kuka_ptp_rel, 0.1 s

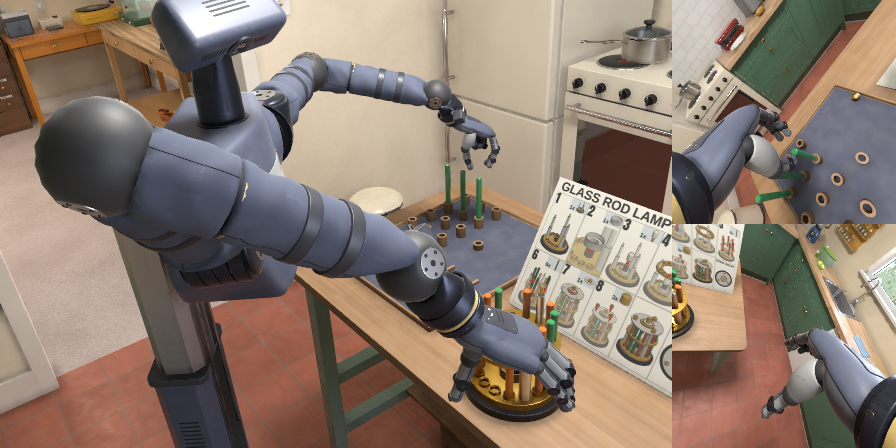R joints 6 135 -21 133 85 -22 51, 413 -372 341, 0 0 -100, 100 0 0, 96, tips 15 -12 123, 21 106 124, 4 106 125, -13 107 122, -28 104 102. L joints 89 82 -105 87 -106 40 -153, 540 554 201, 0 0 -100, -97 -23 0, 31, tips 15 -24 124, 24 -70 126, 6 -70 126, -10 -40 66, -22 -39 59. Torso joints 784. Base. Camera 287 -917 892, -8 87 -49, 99 3 -11

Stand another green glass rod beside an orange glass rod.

R: PTP_REL {A1 -0.23, A2 -0.20, A3 -0.17, A4 0.11, A5 -1.20, A6 0.14, A7 0.95}
L: PTP_REL {A1 -0.40, A2 -0.75, A3 -2.12, A4 -1.19, A5 0.14, A6 -2.53, A7 0.49}
SET_torso({t1 2.4})
